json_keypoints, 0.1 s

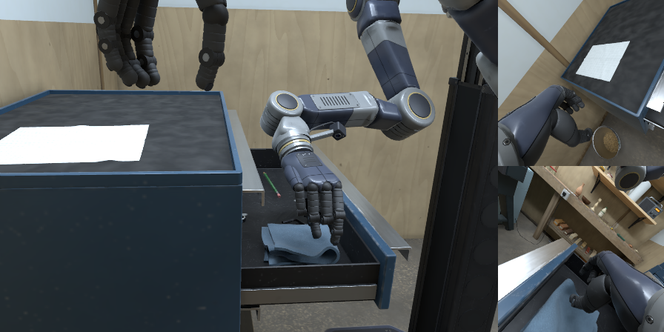R 284 225 62, -7 30 -95, -20 93 31, 28, tips 15 17 124, 15 76 125, 6 43 74, -10 40 66, -22 39 59. L 500 420 333, -1 0 -100, -88 48 1, 45, tips 15 -17 124, 21 -76 126, 4 -76 125, -12 -77 122, -28 -79 109. Camera 471 818 373, -10 -95 -31, -100 9 2
{"right": {"points": [292.2, 189.1, 176.0, 288.9, 203.1, 54.5, 279.1, 247.7, 69.4], "thumb": [14.9, 16.7, 124.2], "index": [15.1, 76.2, 125.2], "middle": [6.4, 43.4, 73.9], "ring": [-9.8, 40.0, 66.1], "little": [-21.7, 39.3, 59.2]}, "left": {"points": [501.1, 420.2, 453.2, 472.1, 435.9, 333.4, 528.7, 404.8, 333.0], "thumb": [15.0, -16.8, 124.2], "index": [20.6, -76.3, 125.8], "middle": [4.1, -76.4, 125.3], "ring": [-12.5, -77.0, 122.0], "little": [-27.8, -79.1, 109.2]}}

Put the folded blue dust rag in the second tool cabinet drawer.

{"right": {"points": [296.4, 176.2, 193.3, 294.1, 186.7, 71.4, 285.4, 232.3, 85.0], "thumb": [15.0, 16.8, 124.2], "index": [15.3, 77.1, 125.4], "middle": [6.4, 43.4, 73.4], "ring": [-9.8, 40.0, 65.9], "little": [-21.5, 39.3, 59.3]}, "left": {"points": [501.1, 420.1, 453.2, 472.0, 435.8, 333.4, 528.9, 404.6, 333.1], "thumb": [14.8, -17.2, 124.4], "index": [20.6, -75.8, 125.3], "middle": [4.1, -75.8, 124.8]}}
